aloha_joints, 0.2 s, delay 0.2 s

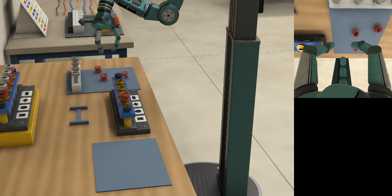R joints -1 16 104 37 -99 125, 478 76 1016, 0 0 -100, -35 -94 -1, 51, tips 0 -34 152, 29 17 152, -29 17 152. Torso joints 832. Base. Camera 270 2016 1627, 1 -92 -40, -100 -1 -1
[-0.024, 0.277, 1.810, 0.652, -1.734, 2.182, 0.34, 0.000, -0.034, 0.152, 0.029, 0.017, 0.152, -0.029, 0.017, 0.152, 0.832, 0.000, 0.000, 0.000]

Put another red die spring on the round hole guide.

[0.139, 0.292, 1.520, 0.675, -1.613, 1.891, 0.34, 0.000, -0.033, 0.152, 0.029, 0.017, 0.152, -0.029, 0.017, 0.152, 0.832, 0.000, 0.000, 0.000]
